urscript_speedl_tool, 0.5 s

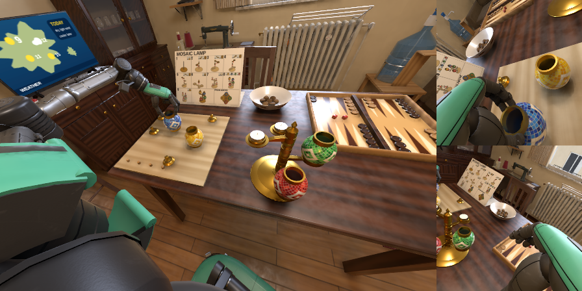R 434 128 133, -36 92 13, -12 -19 98, 96, tips 15 -12 123, 21 106 124, 4 106 125, -13 107 122, -28 104 102. L -259 343 556, 0 100 0, -98 0 -22, 41, tips 15 -16 124, 24 -72 125, 6 -72 125, -10 -41 58, -21 -40 52. Base. Head 35 37. Camera 475, -8 72 69, 99 11 0

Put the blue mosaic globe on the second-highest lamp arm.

speedl(in_tool([0.000, 0.000, 0.000, 0.00, 0.00, 0.00]), a=5) # right
rq_move(0) # right
set_thumb([0.000, 0.000, 0.000]) # right
set_index([0.000, 0.000, 0.000]) # right
set_middle([0.000, 0.000, 0.000]) # right
set_ring([0.000, 0.000, 0.000]) # right
set_little([0.000, 0.000, 0.000]) # right
speedl(in_tool([0.063, -0.086, -0.119, 0.00, 0.00, -0.10]), a=5) # left
rq_move(186) # left
set_thumb([-0.002, -0.001, -0.002]) # left
set_index([0.000, 0.000, 0.000]) # left
set_middle([0.000, 0.000, 0.000]) # left
set_ring([-0.002, -0.003, -0.002]) # left
set_little([-0.002, -0.003, -0.003]) # left
set_base([0.000, 0.000, 0.000])
set_head([0.00, 0.00])
